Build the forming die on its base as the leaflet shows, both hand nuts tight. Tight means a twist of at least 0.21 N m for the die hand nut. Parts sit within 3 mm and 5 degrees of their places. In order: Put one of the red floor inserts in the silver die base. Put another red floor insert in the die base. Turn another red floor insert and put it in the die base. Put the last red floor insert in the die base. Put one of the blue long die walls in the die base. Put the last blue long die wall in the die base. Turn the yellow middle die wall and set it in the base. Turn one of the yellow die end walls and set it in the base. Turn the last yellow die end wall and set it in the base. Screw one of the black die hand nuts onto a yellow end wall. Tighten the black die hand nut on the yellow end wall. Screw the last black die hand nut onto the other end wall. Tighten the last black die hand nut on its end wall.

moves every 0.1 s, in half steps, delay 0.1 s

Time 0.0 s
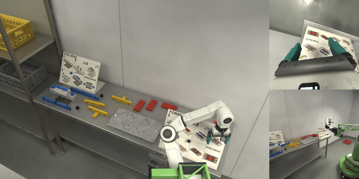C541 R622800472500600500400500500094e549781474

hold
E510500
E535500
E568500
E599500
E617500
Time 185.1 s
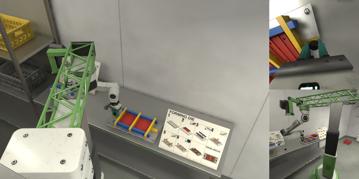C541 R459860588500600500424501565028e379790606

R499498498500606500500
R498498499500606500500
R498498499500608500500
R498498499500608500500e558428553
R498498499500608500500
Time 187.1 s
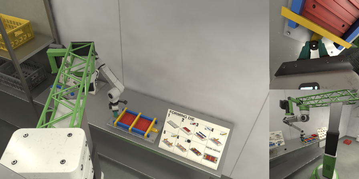C541 R459860588500600501500501400028e418747636

R502496499500562500500
R502496499500534500500
hold
hold
hold
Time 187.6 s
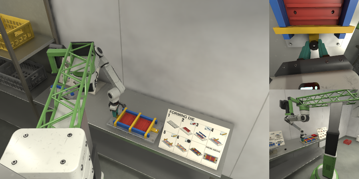C541 R459860588500600501470500405028e425743636

hold
R502496499500500500515
R502496499500500500511
hold
hold
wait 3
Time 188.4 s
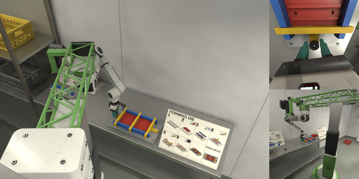C541 R459859588500600501470500405039e426742636

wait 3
R499500498500478500500
R499500498500452500500
R498500501500424500500
R498498501500406500500
R500498500502396499500
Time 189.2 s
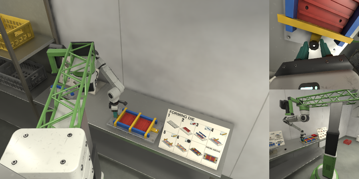C541 R459860588500600500511500401039e418747636

R500500500502392499500e416570473
R500500500500392500500
R500500500500394500500
R500500500500394500500
R500500500500392500500
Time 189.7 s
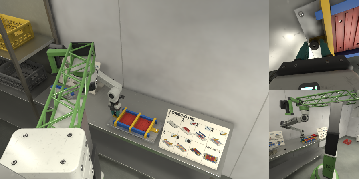C541 R459859588499600500588501453039e397764629

R500500500500392500500
R501500498502394499500e451572441
R499500498502394501500
R502498499500394500500
R500500500500392500500
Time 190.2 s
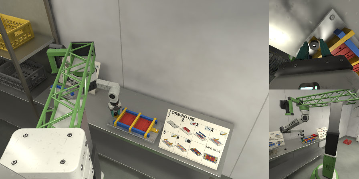C541 R458860588499600499588501547039e383782615

R500500500500392500500
R500500500501394502500e481570420
R500500500501394502500
R499500498500394500500
R500500500500392500500
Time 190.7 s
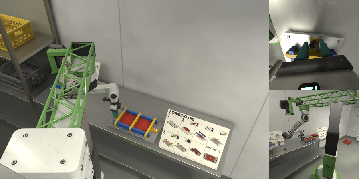C541 R458860588500600499509501600039e376800595

R502500499500392500500
R502500499501394502500e515554415
R500498500501394502500e516540434
R500498500500394500500e512526458
R500500500500394500500e505512480
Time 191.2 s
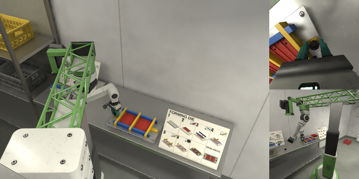C541 R459859588501600499422501563039e377813574

R500500500500392500500e504506491
R500500500501392502500e501502496
R500500500500392500500e501502498
R500500500500394500500e501502498
R500498500500394500500e501502498
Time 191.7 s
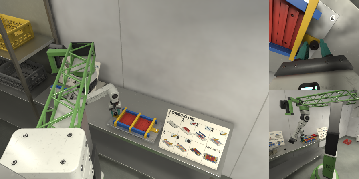C541 R459860588501600500404501471039e378815571

R500498500500392500500e498496507
R500500500500396500500e502502493
R500500500500414500500
R499498498500436500500
R499498498500466500500
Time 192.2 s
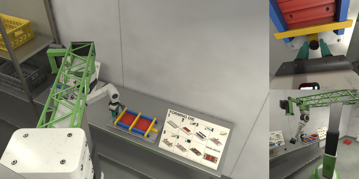C541 R459859588500600501461501408039e379816568

hold
hold
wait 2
R501500502500500500460
R502500501
hold
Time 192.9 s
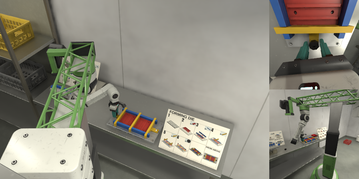C541 R459859588500600501470501405039e380818565

hold
hold
hold
hold
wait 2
R500500500500522500500
